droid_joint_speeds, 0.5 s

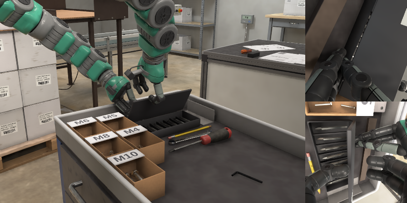R joints -17 16 3 15 22 20 -91, 752 74 922, 16 43 -89, -9 90 42, 25, tips 0 -19 127, 12 23 131, -12 23 131. L joints -19 16 30 18 23 16 74, 760 119 854, 38 -71 -60, 34 -49 80, 0, tips 0 -23 143, 12 -26 158, -12 -25 158. Camera 249 -690 1224, 53 78 -33, 83 -56 0

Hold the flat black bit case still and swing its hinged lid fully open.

[-0.17, 0.01, 0.23, 0.00, 0.24, 0.01, -0.37, 0.75, 0.000, -0.012, 0.004, 0.000, 0.000, 0.000, 0.000, 0.000, 0.000, 0.00, 0.00, 0.00, 0.00, 0.00, 0.00, 0.00, 1.00, 0.000, 0.000, 0.000, 0.000, 0.000, 0.000, 0.000, -0.001, 0.000]
